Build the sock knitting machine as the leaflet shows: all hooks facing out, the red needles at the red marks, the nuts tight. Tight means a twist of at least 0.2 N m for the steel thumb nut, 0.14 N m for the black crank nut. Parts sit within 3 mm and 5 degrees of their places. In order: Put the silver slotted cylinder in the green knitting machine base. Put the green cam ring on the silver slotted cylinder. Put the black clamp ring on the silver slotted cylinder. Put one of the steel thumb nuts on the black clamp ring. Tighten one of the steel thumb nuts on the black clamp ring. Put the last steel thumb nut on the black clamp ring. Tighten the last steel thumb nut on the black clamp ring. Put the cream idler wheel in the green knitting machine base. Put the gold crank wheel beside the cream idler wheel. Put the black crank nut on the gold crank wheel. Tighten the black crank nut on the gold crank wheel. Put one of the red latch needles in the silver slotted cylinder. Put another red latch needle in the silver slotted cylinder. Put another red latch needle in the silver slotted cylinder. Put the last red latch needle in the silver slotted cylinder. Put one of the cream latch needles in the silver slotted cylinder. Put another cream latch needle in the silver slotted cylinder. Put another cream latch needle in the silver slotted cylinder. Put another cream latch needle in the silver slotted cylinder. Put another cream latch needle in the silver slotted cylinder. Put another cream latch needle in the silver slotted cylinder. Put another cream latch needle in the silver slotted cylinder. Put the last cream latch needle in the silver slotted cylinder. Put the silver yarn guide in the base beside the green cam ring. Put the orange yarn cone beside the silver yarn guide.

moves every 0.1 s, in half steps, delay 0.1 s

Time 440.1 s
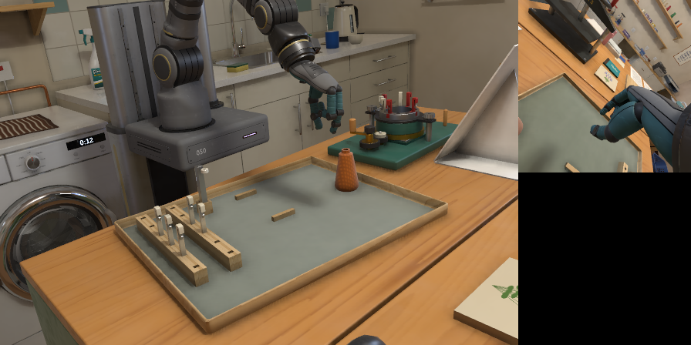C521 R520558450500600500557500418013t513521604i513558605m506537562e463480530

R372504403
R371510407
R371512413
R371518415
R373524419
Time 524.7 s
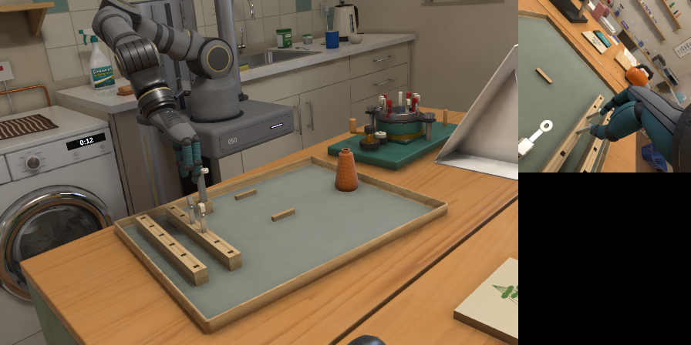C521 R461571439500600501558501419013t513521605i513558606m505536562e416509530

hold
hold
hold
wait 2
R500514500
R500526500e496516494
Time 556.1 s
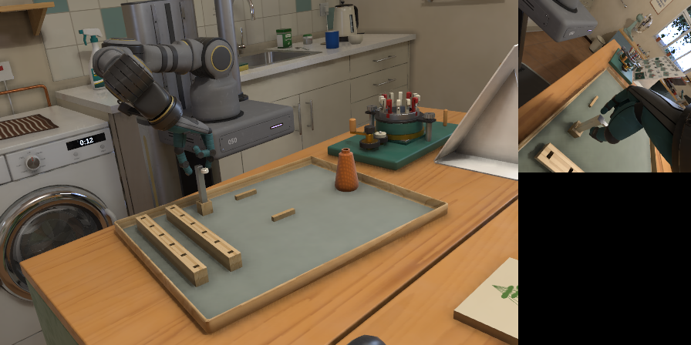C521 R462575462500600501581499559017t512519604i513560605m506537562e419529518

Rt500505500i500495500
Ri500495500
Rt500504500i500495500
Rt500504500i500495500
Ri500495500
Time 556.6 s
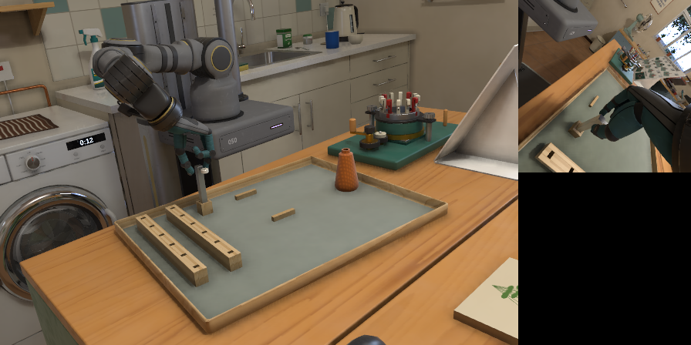C521 R461576462500600501581499559009t512524604i513554605m506537562e419529519

Rt500503500i500495500
Rt500504500i501495500
Rt500504500i501494500
Rt501500500i500498500
Rt501504499i501494498
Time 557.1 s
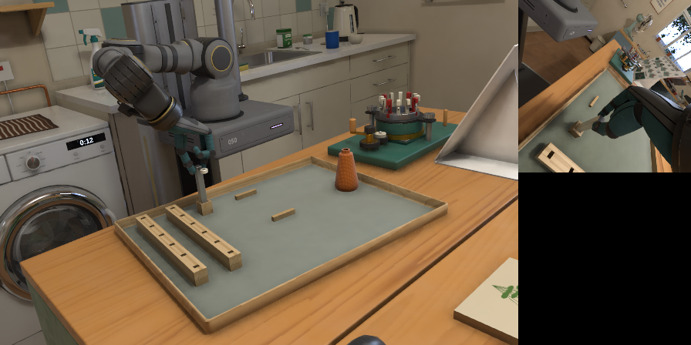C521 R461576462500600501581499559003t513527605i513549606m506537562e419529519

Rt501509497i502490496m500500497
Rt501513496i502488495
hold
Rt501513496i502488496m500500497
hold
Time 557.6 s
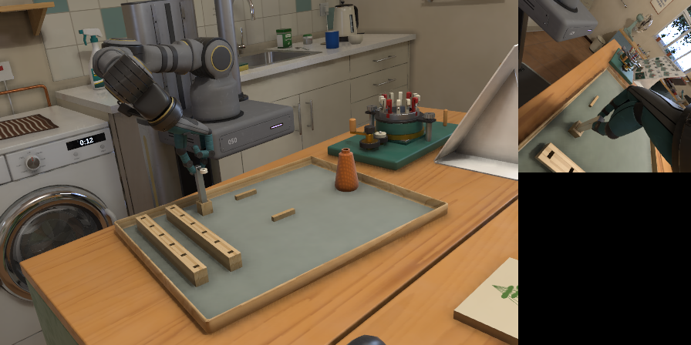C521 R461576462500600501581499559002t513527604i513547605m506537559e419529519

Rm500500497
hold
Ri501488495m500500497
R502498500
R502480500
R502456500m500501498
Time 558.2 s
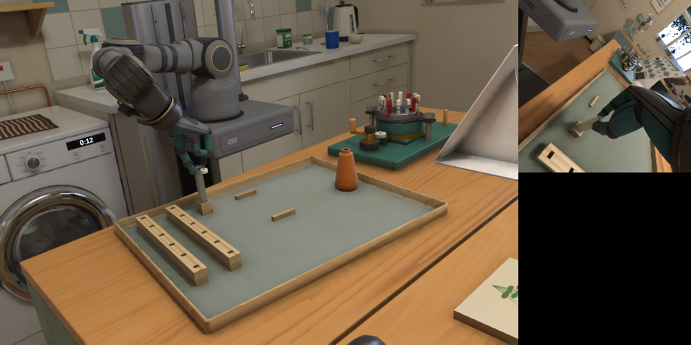C521 R461576462500600501581499559002t513528604i513547605m506537554e419529519

R502434500
R502416500500502500500
R508396502500508500500
R516378503500514500500e514452503
R531368508500518500500
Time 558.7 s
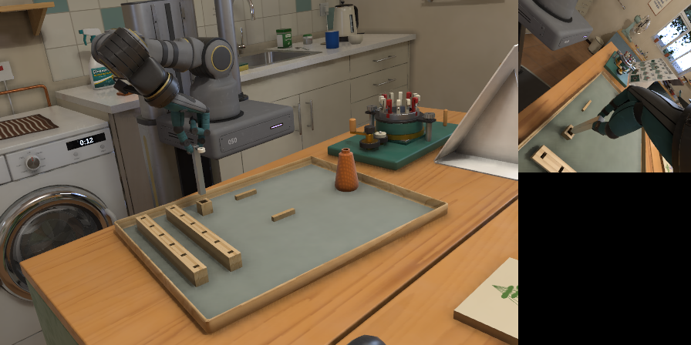C521 R462563462500600501582500558002t513528604i513547605m506538553e420523519

R545368511502522500500
R565380518502524500500
R581398523502524500500
R598430529500524500500
R610462534500524500500
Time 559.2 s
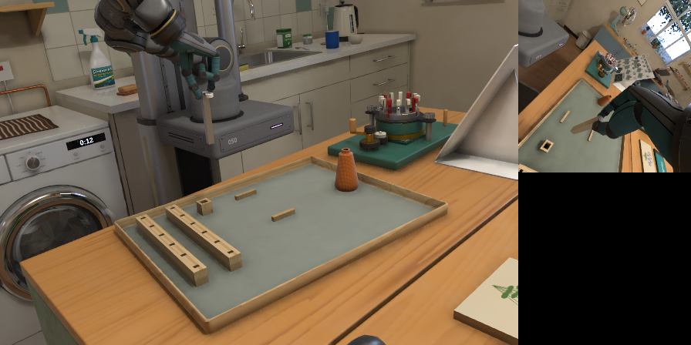C521 R471539464500600501589500546002t513528604i513547605m506538553e424512520

R620486539500528500500e507476510
R629498543502530498500
R635504546502532498500
R639506550500532498500
R641506556500534500500
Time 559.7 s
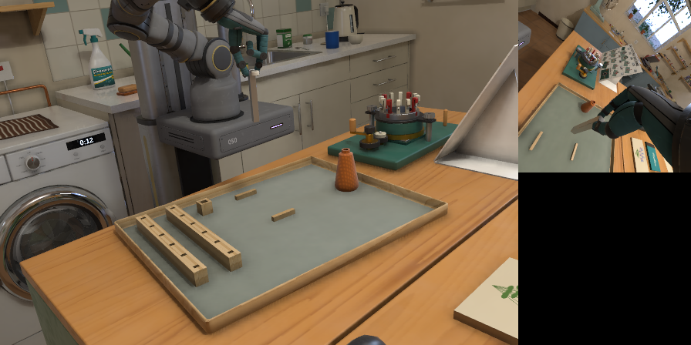C521 R494534471500600502596500528002t513528604i513547605m506538553e426506522

R640506560500534500500
R638502566500536498500
R636500570500536498500
R635500577500538498500e557444523
R633500583500536498500
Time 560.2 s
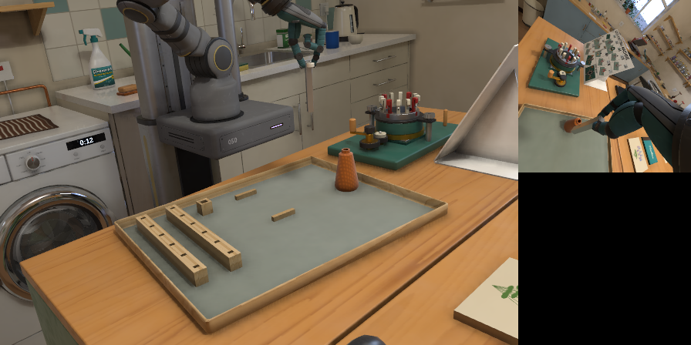C521 R521534482499600502600501506002t513528604i513547605m506538553e434497525

R629502587500536498500
R623502589500536500500
R622502595500538500500
R618500602500538500500
R614502608500536498500
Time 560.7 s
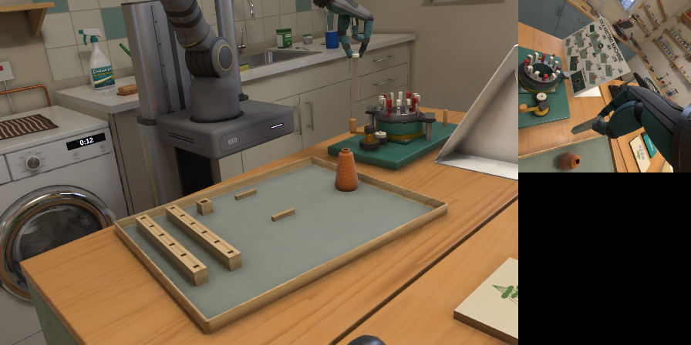C521 R546534499499600503598501481002t513528604i513547605m506538553e449485531

R608502610500536498500
R604502610500534498500
R601498613500534500500e587486553
R599494617500534498500e584500535
R595494619498532498500e585510521
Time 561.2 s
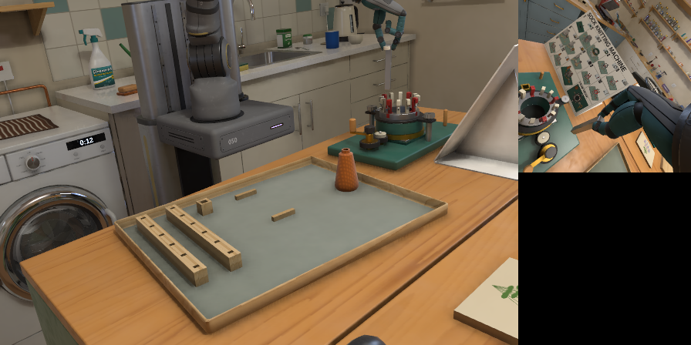C521 R568534520499600503591502458002t513528604i513547605m506538553e468477545

R591496623498532498500e589520515
R585502623500530500500
R575518614500528500500
R564538603500526500500
R553568585500524500500t502513496i502489496
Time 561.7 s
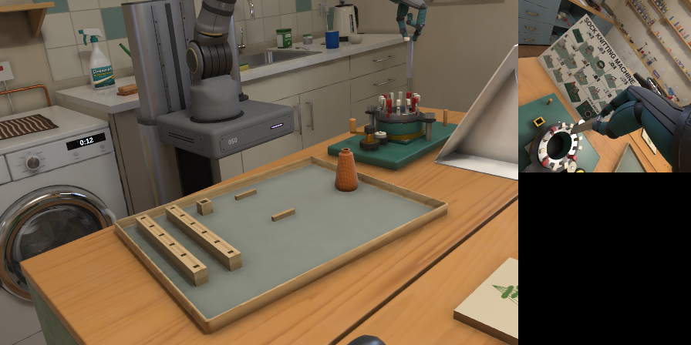C521 R585534542499600504580503440002t513528604i513547605m506538553e485481547

R544596572500522500500
R531614552500520500500
R518618535498518498500
R509602520500514498500
R503580512
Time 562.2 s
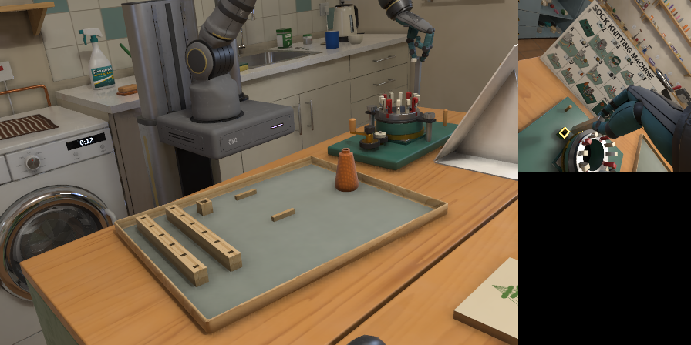C521 R594551556499600504570503429002t513528604i514547606m506538553e499489551

R500550504500504500500
R500528502500502500500
hold
hold
hold
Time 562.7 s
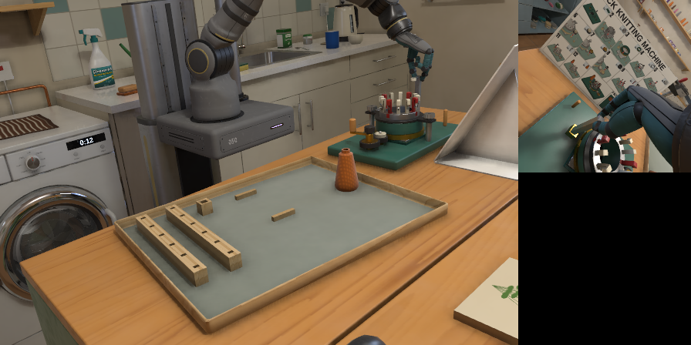C521 R595561557500600503567503426002t513528604i514547606m506538553e503491552

hold
hold
hold
hold
R498502494496504500500
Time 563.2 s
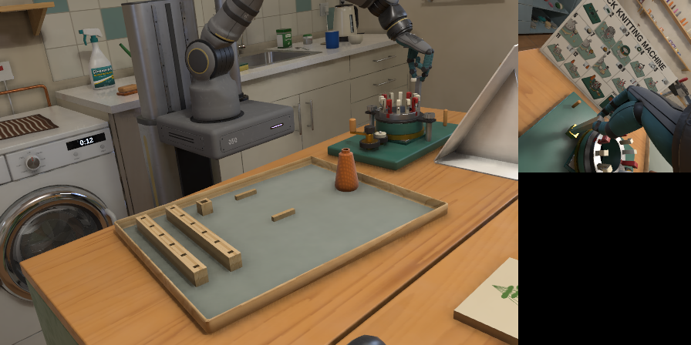C521 R595561557500600503567503426002t513528604i514547606m506538553e503491552

R500506492492506500500
R500506492492506500500
R500504494
hold
hold
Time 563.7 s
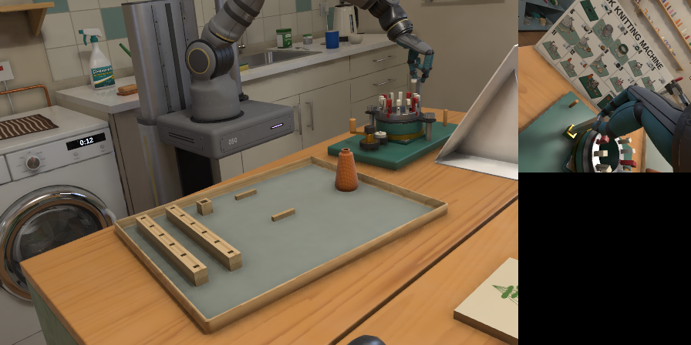C521 R595562556500600500565500424002t513528604i514547606m506538553e504492553

hold
hold
hold
R498512498e504506494
R498520498500502500500e508508494
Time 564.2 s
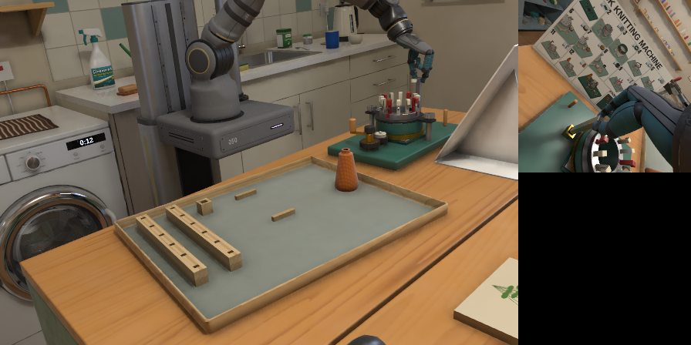C521 R595562556500600500565500424002t513528604i514547606m506538553e504492553

R498520498
R500512498
hold
hold
hold
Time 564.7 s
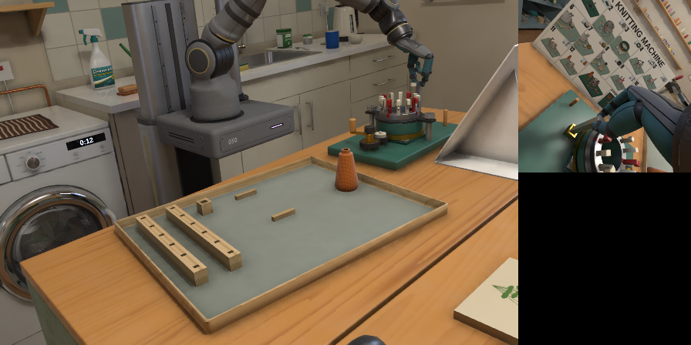C521 R595564556500600500565500424002t513528604i514547606m506538553e505493552

R498514498
R498528498
R498538500
R500536500
R500526500
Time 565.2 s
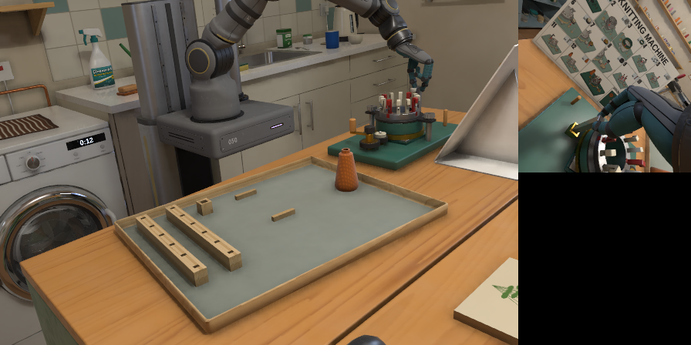C521 R594568556500600500564500424002t513528604i514547606m506538553e506494552

hold
hold
hold
Rt502510497i501491497
Rt501503499i501497499
Rt500499500i500501500
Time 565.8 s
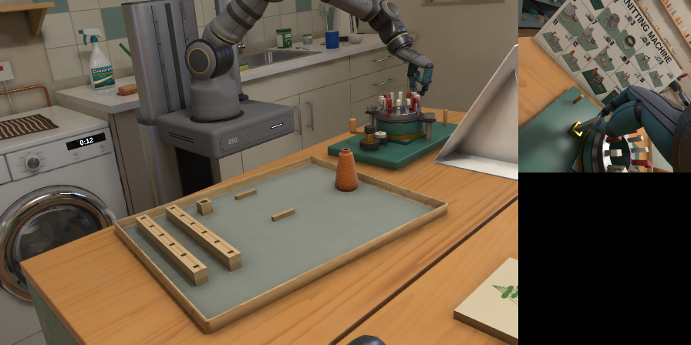C521 R595570556500600500565500424002t513528604i514547606m506538553e506494552

Rt500499500i500501500
Rt500498500i500502500
Rt500498500i500502500
Rt500494500i499507500m500500501
Rt500493500i499509500m500500502
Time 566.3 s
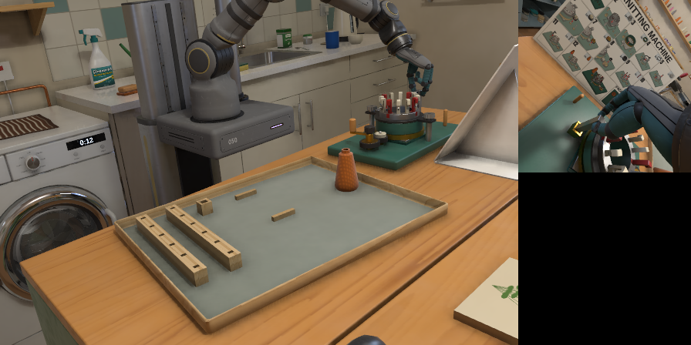C521 R595571556500600500565500424006t513525605i514550606m506538552e507494552

Rt500495500m500499506
Rt500499500m500497505
Rm499499506
Rm499500505
Rm500500502
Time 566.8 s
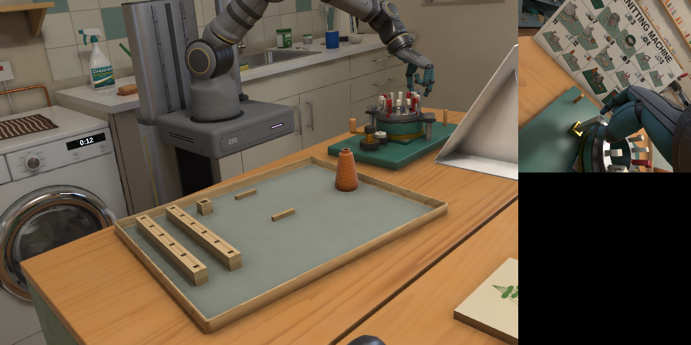C521 R595571556500600500565500424015t513520605i513559606m506536559e507494552

Rm500500502
Rm500501501
Rm500501501
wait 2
R498482498
R496462494
R485454479500504500500
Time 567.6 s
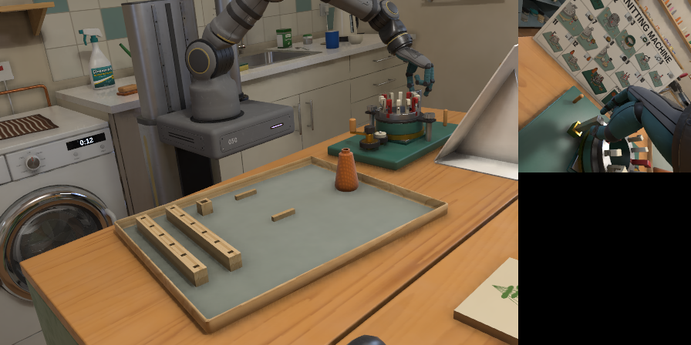C521 R594569556500600500564500424015t513520605i513559606m505537562e506494552

R472458462500508500500t500499500
R452468433500514500500
R435472410500520500500t500498500i500501500
R422478390500526500500e433458482
R413484383500530500500e431462484
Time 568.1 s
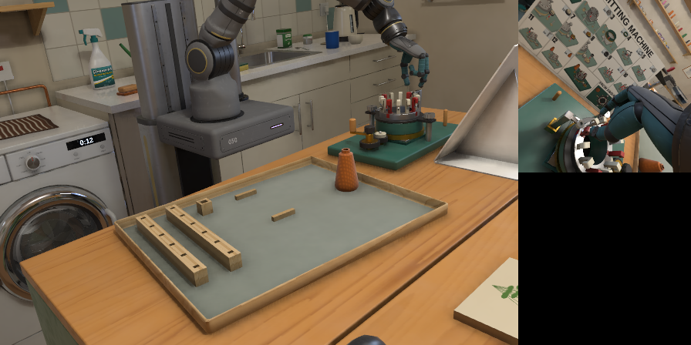C521 R587562546500600500559500419016t513519605i513560606m505537562e499488550

R411490381500532500500t500498500i500502500
R409496379500536502500
R409498379500536502500t500498500
R407498379500538502500
R407500379500538500500t500498500i500502500
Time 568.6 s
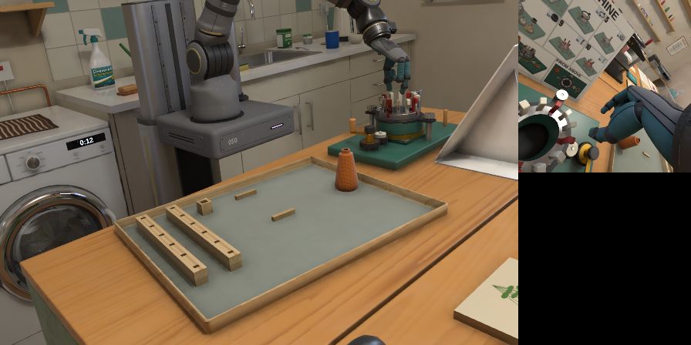C521 R570560523500600500539500408020t513517605i513562606m505537562e486481549

R407504379500538500500
R407508379500538500500
R409514381500538500500
R411522381500536500500
R413532383498534500500
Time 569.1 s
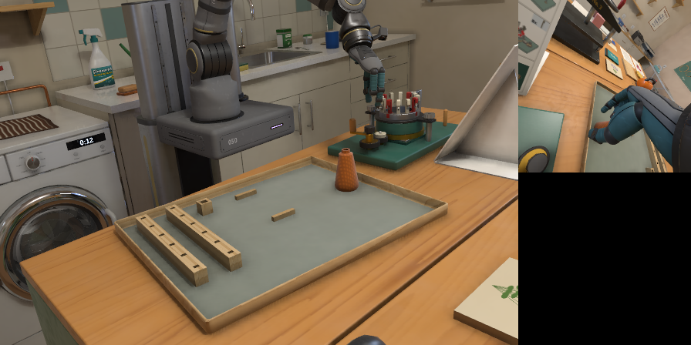C521 R551561500500600500515500401022t512515605i513563606m505537562e479479549

R418542388498530500500
R424550400500526500500e496514458
R442554425500518500500e500516458
R461554452500512500500
R481542477
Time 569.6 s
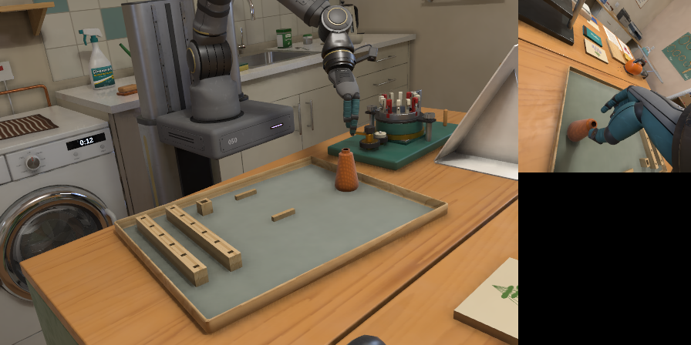C521 R537569481501600500497500400022t512515605i513564606m505537562e478481542

hold
hold
hold
hold
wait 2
R498514500
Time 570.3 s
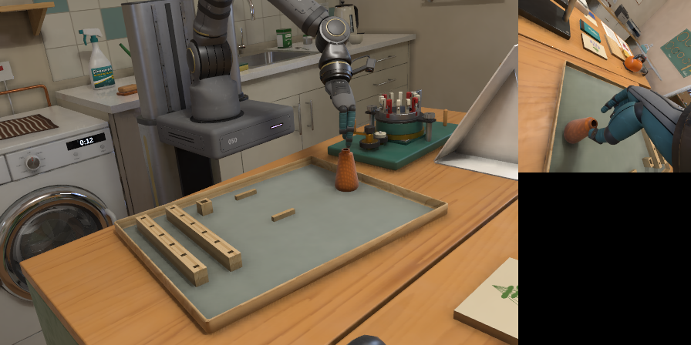C521 R535573479500600500495500400022t512515605i513564606m505537562e479482539

R496528500500500502500
R496536498
R496536498
R496526498
hold
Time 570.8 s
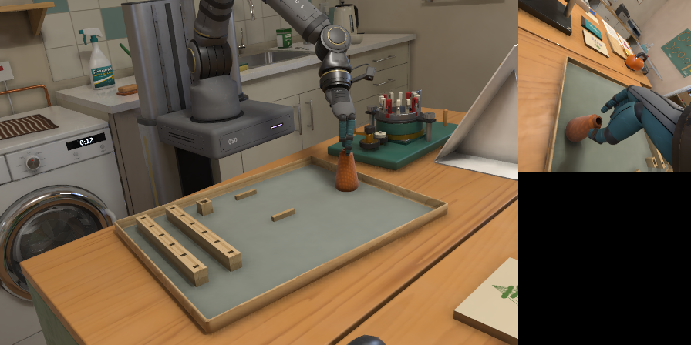C521 R535578479500600500495500400022t512515605i513564606m505537562e480483538

hold
R500504500t500504500i500496500
Rt500506500i500493500
hold
Rt500505500i500493500
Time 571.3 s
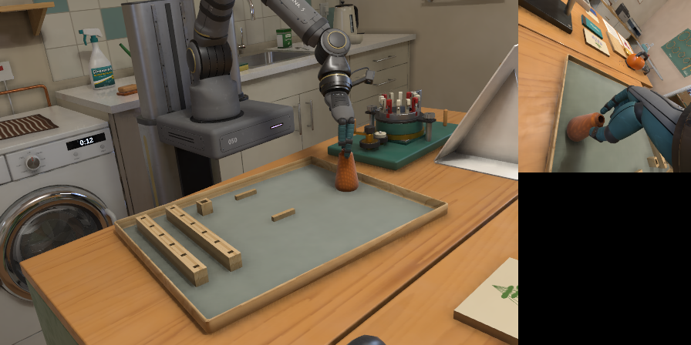C521 R535579479500600500495500400016t512519605i513559606m505537562e480484537

Rt500504500i500493500
Rt500504500
Rt500503499i500495498
Rt501507498i501491497m500500498
Rt501512497i502488496m500500497
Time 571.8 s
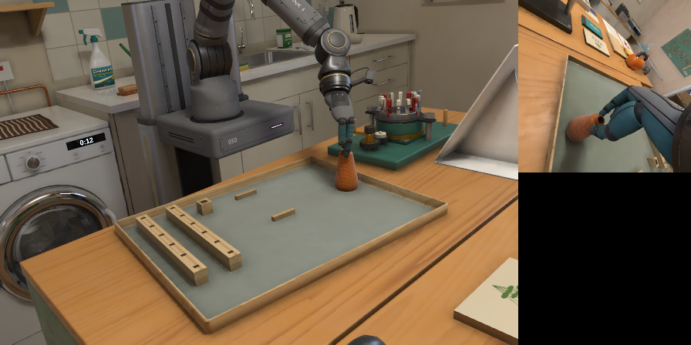C521 R535579479500600500495500400012t512521605i512554606m505537562e480484537

Rt501512497
Rt501513497i502488497m500500497
Rt501512497
Rm500500497
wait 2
R500476500m500500498
R500448502500498500500
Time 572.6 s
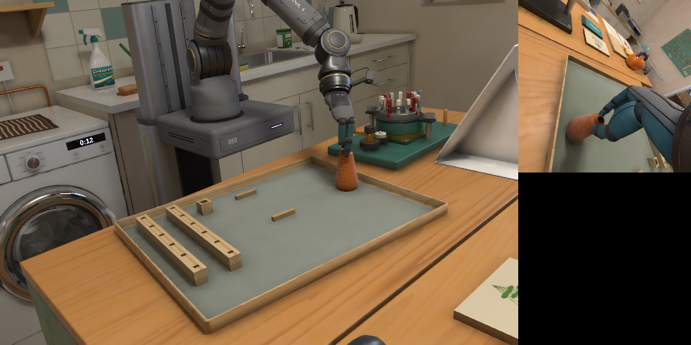C521 R535579479500600500495500400010t513522605i513554606m505537556e480484537

R509412510500490500500
R519390521500484500500m500500498
R536378536500476500500
R551378551500472500500
R566390566500468500500
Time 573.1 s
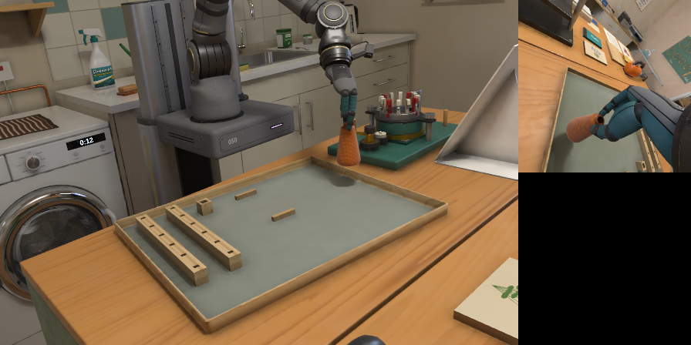C521 R537563481500600499502499400010t513522605i513554606m506537554e476479545

R577406580502466500500
R585420589502464500500
R591432593502464500500
R598446599500462500500
R602458600500460500500
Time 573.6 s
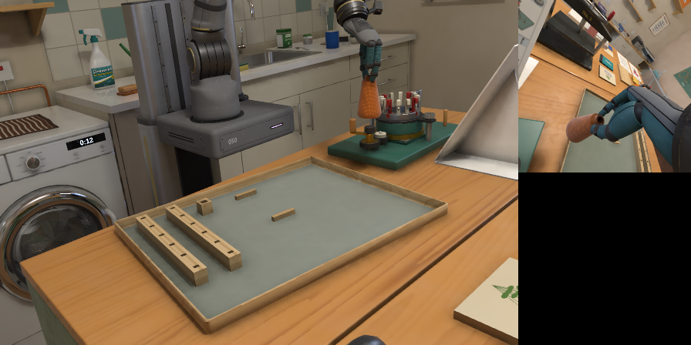C521 R552544496500600500524500403010t513522605i513554606m506537553e474476552

R604472604500460500500e533514482
R606484606502460500500
R608494604502460500500
R610502604502460500500
R612512606502460498500
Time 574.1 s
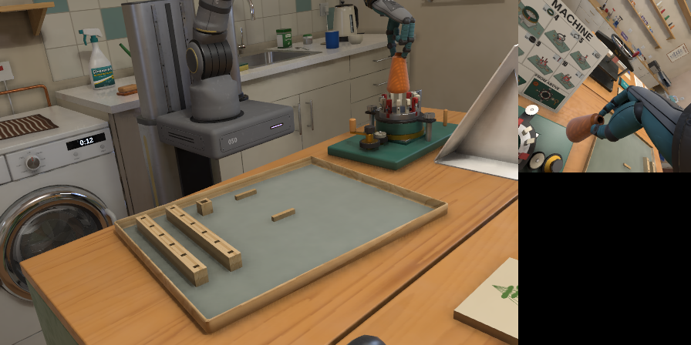C521 R572538516499600500549500413010t513522605i513554606m506537553e481479549

R610520608502460498500
R606530610500462498500
R602538608500462498500
R598550607500464498500
R594562599500468498500
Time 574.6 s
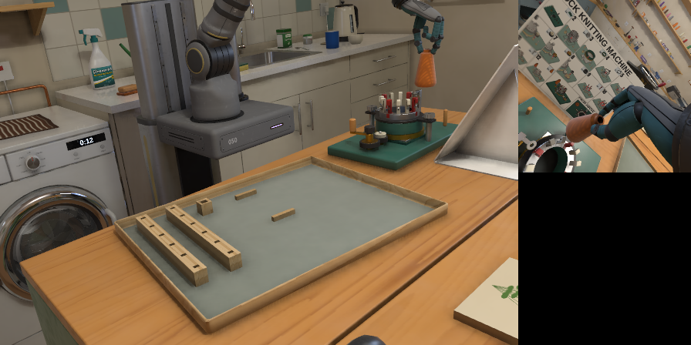C521 R594541536499600500570501428010t513522605i513554606m506537553e496487547

R583576585500472498500
R570586568500476498500e565566512
R549584545500480498500
R528572526
R511548511
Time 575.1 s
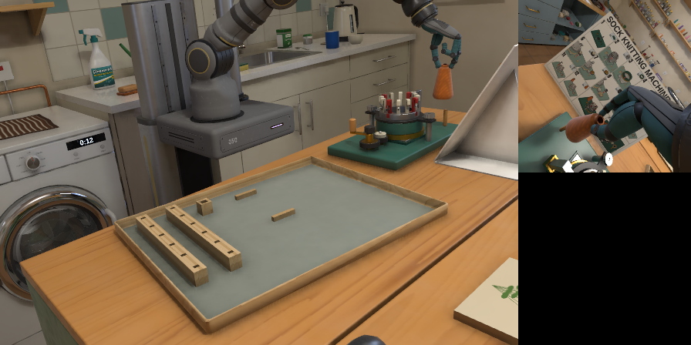C521 R610555552499600500582501443010t513522604i513554606m506537553e510500550

R504526504
R500512500502498500500
hold
hold
hold
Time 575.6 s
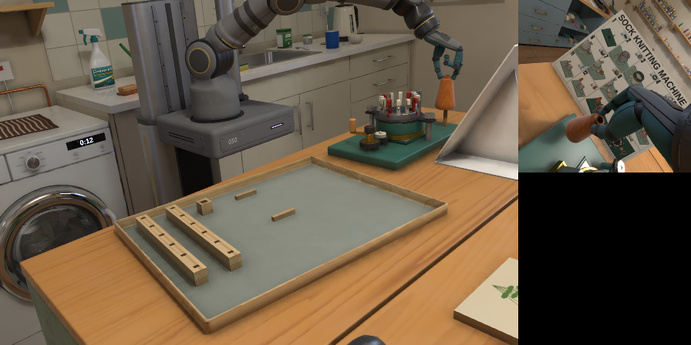C521 R611561554500600501584501445010t513522604i513554606m506537553e512502550

hold
R500500498
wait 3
R500504498498500498500
R502506496496500498500
hold
R502504498498500498500
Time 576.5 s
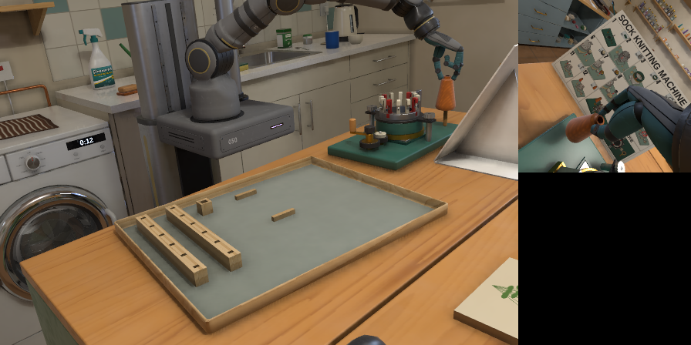C521 R612561553500600500584500446010t513522604i513554606m506537553e512502550

R500508500
R500514502
R500514502
R500510500
hold
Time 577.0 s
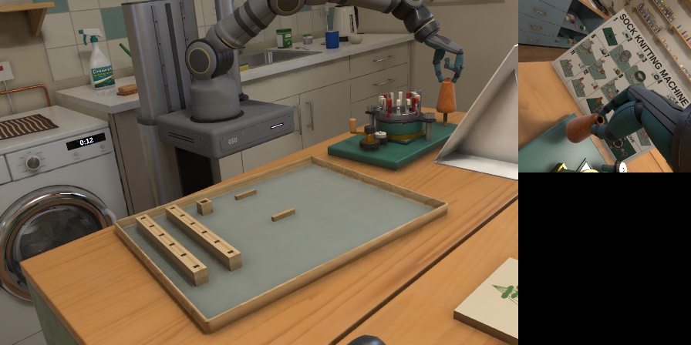C521 R612563553501600499584499446010t513522604i513554606m506537553e512502550

hold
hold
hold
R500514500
R500526500
R500538500
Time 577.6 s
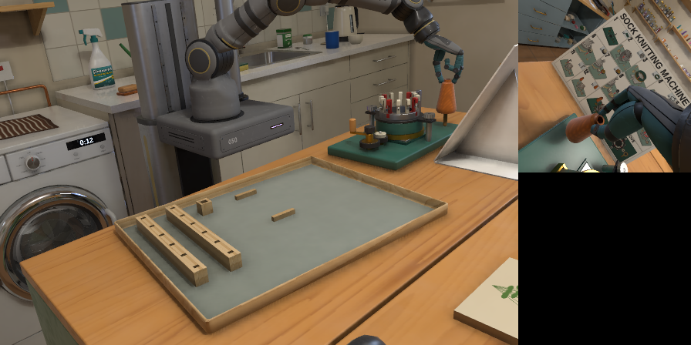C521 R612564553501600499584499446010t513522604i513554606m506537553e513503550

R498544500
R498544498
R498540498
R500528498
hold
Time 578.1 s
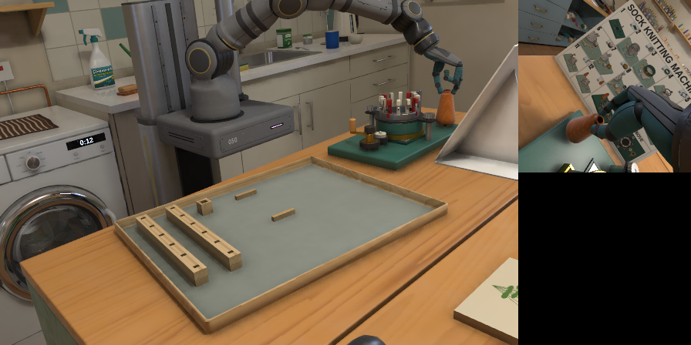C521 R612571553501600499584499446010t513522604i513554606m506537553e514504550

hold
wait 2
Rt501506499i501494499
Rt501500500i500499500
Rt500499500i500501500
Rt500498500i500501500
